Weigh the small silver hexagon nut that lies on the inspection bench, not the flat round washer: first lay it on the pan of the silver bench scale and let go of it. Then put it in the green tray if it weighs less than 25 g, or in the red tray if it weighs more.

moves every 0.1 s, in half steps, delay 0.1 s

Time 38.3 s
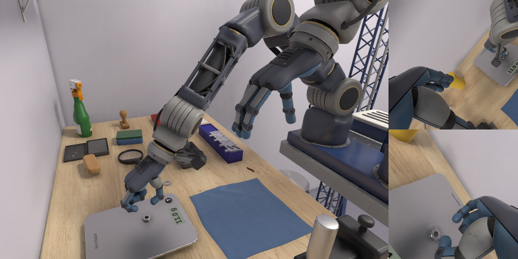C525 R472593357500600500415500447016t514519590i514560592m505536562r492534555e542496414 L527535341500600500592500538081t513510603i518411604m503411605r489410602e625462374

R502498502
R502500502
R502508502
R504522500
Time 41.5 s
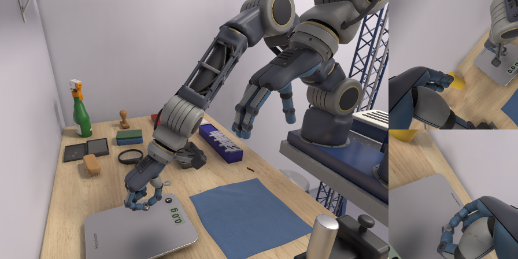C525 R472593357500600500415500447006t515525590i515550591m505538553r491535547e542496414 L527535341500600500592500538081t513510603i518411604m503411605r489410602e625462374

R501488512500506500500
R503478526500514500500
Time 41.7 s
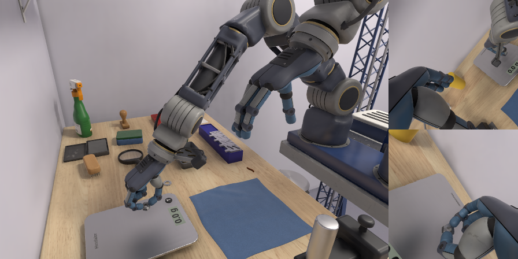C525 R472593357500600500415500447006t515525590i515550591m505538553r491535547e543495414 L527535341500600500592500538081t513510603i518411604m503411605r489410602e625462374

R505468546500518500500
R505464564500522500500
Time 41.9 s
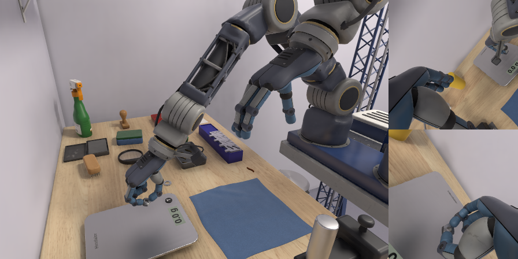C525 R472591360500600500413500451006t515525590i515550591m505538553r491535547e544493414 L527535341500600500592500538081t513510603i518411604m503411605r489410602e625462374

R505466582500526500500
R506472592500528500500
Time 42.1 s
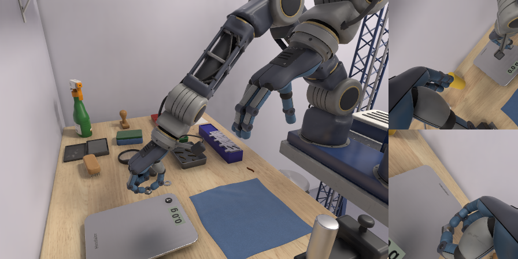C525 R472586369500600500408500461006t515525590i515550591m505538553r491535547e550487416 L527535341500600500592500538081t513510603i518411604m503411605r489410602e625462374

R507482600500528500500
R507492604502528500500
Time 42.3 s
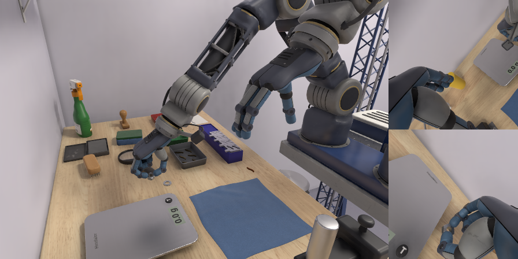C525 R473584379500600500404500471006t515525590i515550591m505538553r491535547e553483417 L527535341500600500592500538081t513510603i518411604m503411605r489410602e625462374

R505498602502528500500
R505498602500530500500
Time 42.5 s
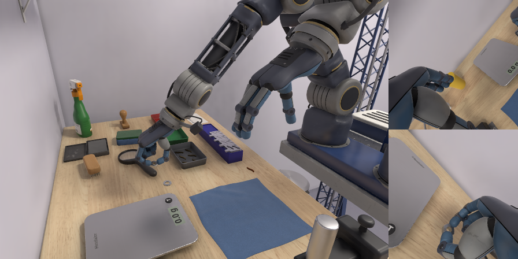C525 R473583388500600500402500478006t515525590i515550591m505538553r491535547e555482417 L527535341500600500592500538081t513510603i518411604m503411605r489410602e625462374

R507498604500530500500
R507498602500528500500
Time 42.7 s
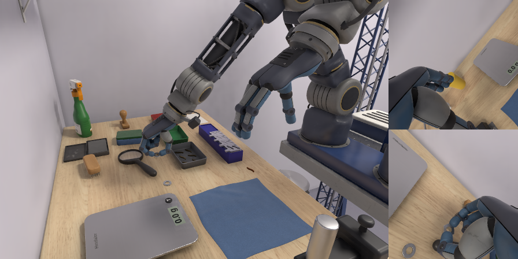C525 R473583402500600500400500492006t515525590i515550591m505538553r491535547e557480418 L527535341500600500592500538081t513510603i518411604m503411605r489410602e625462374

R505498602500528500500
R505498604502530500500
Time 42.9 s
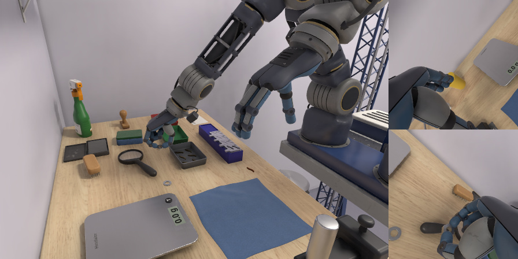C525 R474583413500600500400500503006t515525590i515550591m505538553r491535547e558479420 L527535341500600500592500538081t513510603i518411604m503411605r489410602e625462374

R507498602502530500500
R507498602500530500500
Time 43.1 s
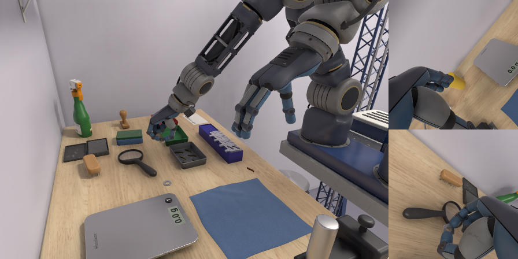C525 R474583422500600500401500512006t515525590i515550591m505538553r491535547e558479421 L527535341500600500592500538081t513510603i518411604m503411605r489410602e625462374

R507498604500528500500
R507498604500528500500
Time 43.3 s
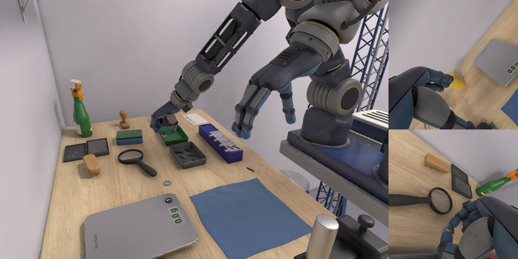C525 R475583433500600500403500523006t515525590i515550591m505538553r491535547e558479423 L527535341500600500592500538081t513510603i518411604m503411605r489410602e625462374

R505498602502528502500
R505500602502528502500
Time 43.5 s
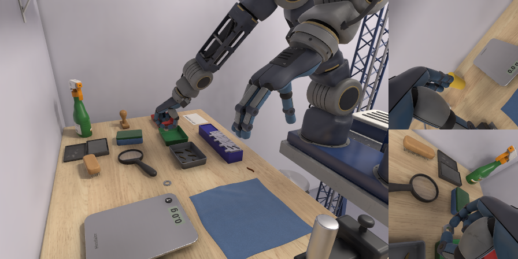C525 R475583444500600500406500533006t515525590i515550591m505538553r491535547e557479426 L527535341500600500592500538081t513510603i518411604m503411605r489410602e625462374

R507514598500526500500
R506534590500524500500
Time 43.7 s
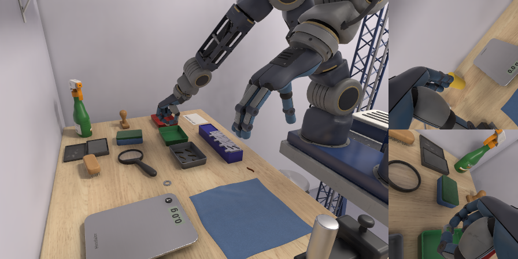C525 R476584458500600500411499545006t515525590i515550591m505538553r491535547e554480430 L527535341500600500592500538081t513510603i518411604m503411605r489410602e625462374

R505560562500518500500
R504576534500514500500
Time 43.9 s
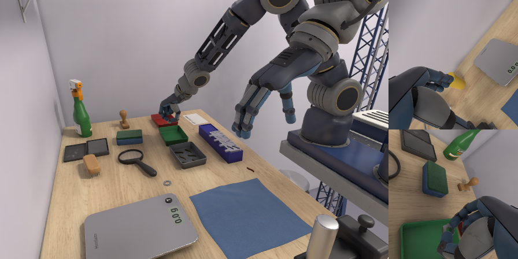C525 R476587465500600500414500551006t515525590i515550591m505538553r491535547e551482431 L527535341500600500592500538081t513510603i518411604m503411605r489410602e625462374

R502572514e448560463
R500558504
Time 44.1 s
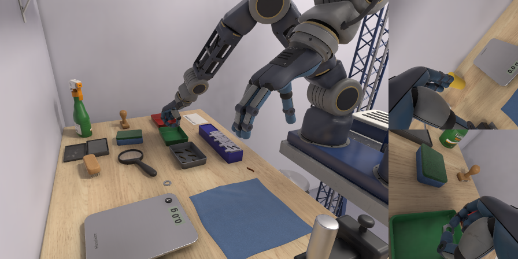C525 R476598470500600500417500556006t515525590i515550591m505538553r491535547e542491427 L527535341500600500592500538081t513510603i518411604m503411605r489410602e625462374

R502540500
R502522500
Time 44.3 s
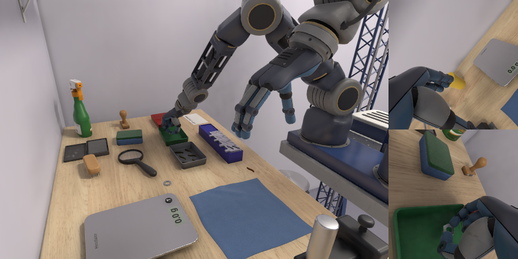C525 R476603470500600500417500556006t515525590i515550591m505538553r491535547e540494425 L527535341500600500593500538081t513510603i518411604m503411605r489410602e625462374

R502510500
hold
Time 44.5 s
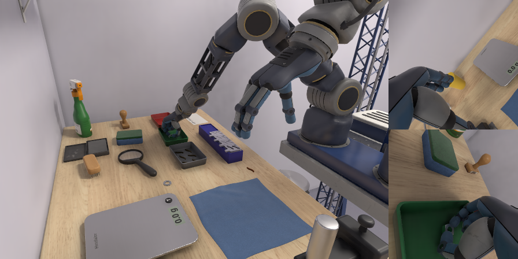C525 R476605470500600500417500556006t515526590i515550591m505538553r491535547e539496424 L527535341500600500593500538081t513510603i518411604m503411605r489410602e625462374

hold
Rt500503499i501496499
Rt500500501i500499500
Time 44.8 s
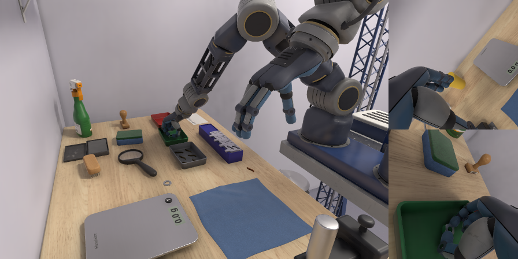C525 R476605470500600500417500556006t515526589i515551591m505538553r491535547e539496424 L527535341500600500592500538081t513510603i518411604m503411605r489410602e625462374

Rt500498500i500502500
Rt500496501i500504500
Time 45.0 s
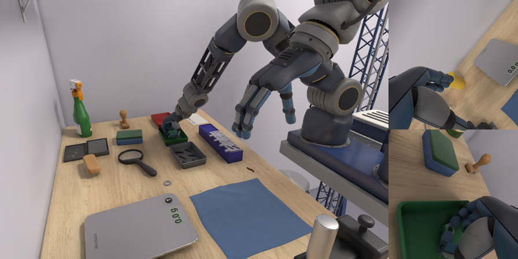C525 R476605470500600500417500556006t515526590i515551591m505538553r491535547e539496424 L527535341500600500592500538081t513510603i518411604m503411605r489410602e625462374

Ri500503500
R502498500t500499500i500503500m500500501r500500501
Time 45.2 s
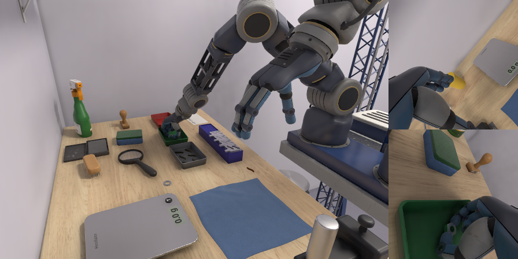C525 R476606470500600500417500556010t515523590i515553591m505538553r491535547e538497424 L527535341500600500592500538081t513510603i518411604m503411605r489410602e625462374

R502492500t499497500i499505500m500499505r500499504
R502484500i499505500m500498506r500499504
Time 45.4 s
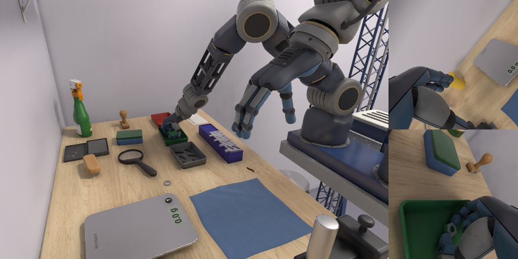C525 R476606470500600500417500556012t515522590i515556591m505537555r492535548e539496424 L527535341500600500592500538081t513510603i518411604m503411605r489410602e625462374

R502468500t499491501i499510500m500499506r500499505
R502450500i499508500m500500504r500499505
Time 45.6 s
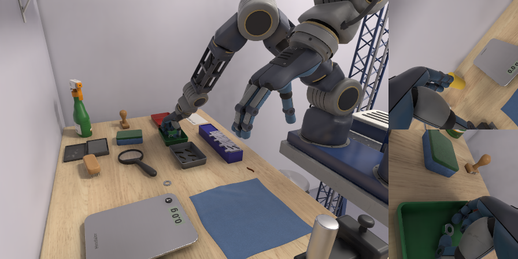C525 R476603470500600500417500556017t514518590i514561591m505536559r492534551e540494425 L527535341500600500592500538081t513510603i518411604m503411605r489410602e625462374

R502430500t499495500i499505500m500501503
R502414502
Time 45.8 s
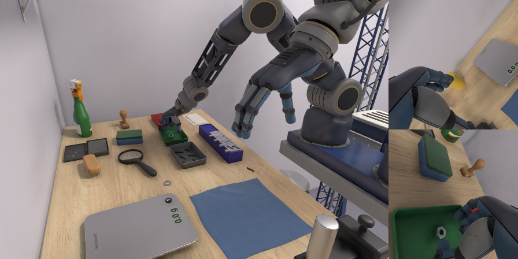C525 R476598470500600500417500556024t514514591i514565591m505536561r492534554e542492426 L527535341500600500592500538081t513510603i518411604m503411605r489410602e625462374

R502408500
R502416500m500500501
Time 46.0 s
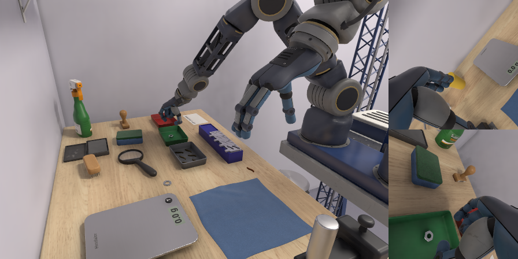C525 R476588470500600500417500556025t513513591i513565591m505537562r492534555e548485430 L527535341500600500592500538081t513510603i518411604m503411605r489410602e625462374

R502432500
R502452502
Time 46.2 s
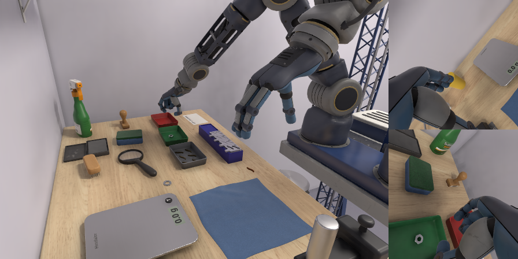C525 R476580470500600500417500556025t513513590i513565591m505537562r492534555e554479435 L527535341500600500592500538081t513510603i518411604m503411605r489410602e625462374

R502472502
R502488500
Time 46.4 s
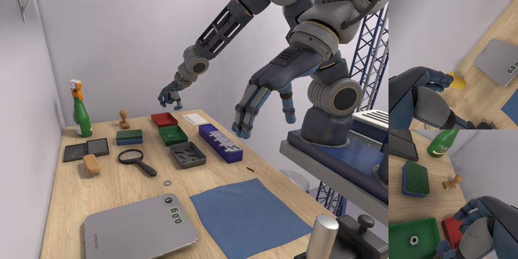C525 R476575470500600500417500556025t513513590i513565591m505537562r492534555e558477437 L527535341500600500592500538081t513510603i518411604m503411605r489410602e625462374

hold
hold
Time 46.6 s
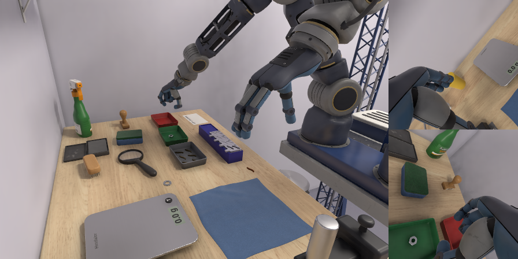C525 R476575470500600500417500556025t513513590i513565591m505537562r492534555e559476438 L527535341500600500592500538081t513510603i518411604m503411605r489410602e625462374

hold
hold
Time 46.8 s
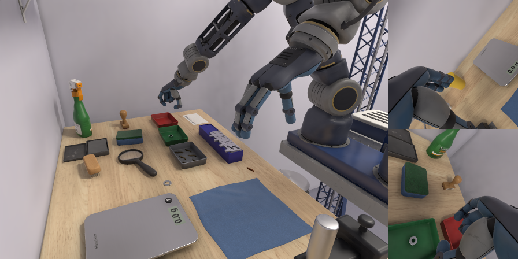C525 R476575470500600500417500556025t513513590i513565591m505537562r492534555e559476438 L527535341500600500592500538081t513510603i518411604m503411605r489410602e625462374

hold
hold
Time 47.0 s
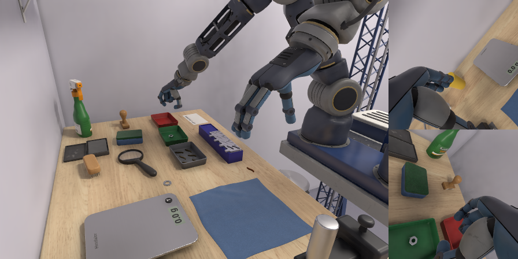C525 R476575470500600500417500556025t513513590i513565591m505537562r492534555e559476438 L527535341500600500592500538081t513510603i518411604m503411605r489410602e625462374

hold
hold
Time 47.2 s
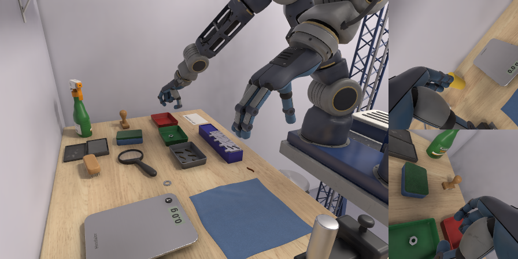C525 R476575470500600500417500556025t513513590i513565591m505537562r492534555e559476438 L527535341500600500592500538081t513510603i518411604m503411605r489410602e625462374

hold
hold
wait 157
done
